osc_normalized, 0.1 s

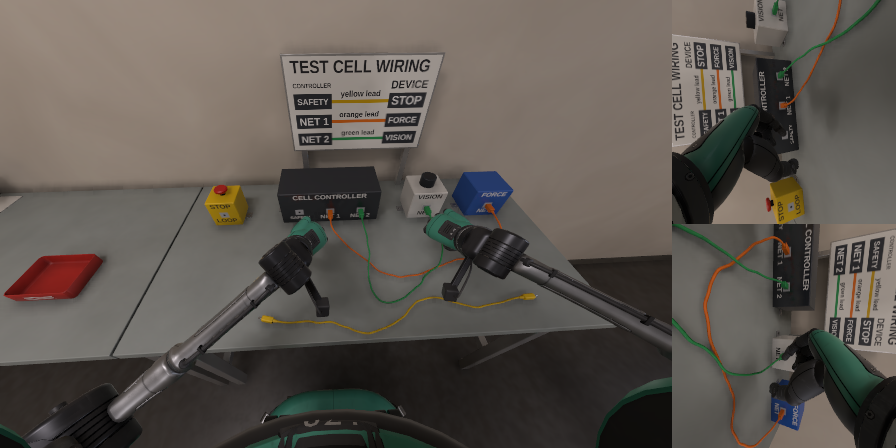R 467 -297 115, 43 -51 -74, 77 64 0, 26, tips 15 18 124, 15 75 125, 6 44 74, -10 40 66, -21 39 59. L 459 71 115, 50 46 -74, -68 73 0, 26, tips 15 -19 124, 15 -75 125, 6 -43 74, -10 -40 66, -22 -39 60. Base. Head -2 43. Camera 116 -4 563, 67 -3 -74, -4 -100 0

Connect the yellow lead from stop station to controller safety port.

[-0.070, -0.126, -0.021, -0.002, -0.001, -0.116, 0.45, 0.000, 0.000, 0.000, 0.000, 0.000, 0.000, 0.000, 0.000, 0.000, 0.000, 0.000, 0.000, 0.000, 0.000, 0.000, -0.076, 0.041, -0.022, 0.003, -0.001, 0.102, 0.46, 0.000, 0.000, 0.000, 0.000, 0.000, 0.000, 0.000, 0.000, 0.000, 0.000, 0.000, 0.000, 0.000, 0.000, 0.000, 0.000, 0.000, 0.000, 0.000, 0.000]
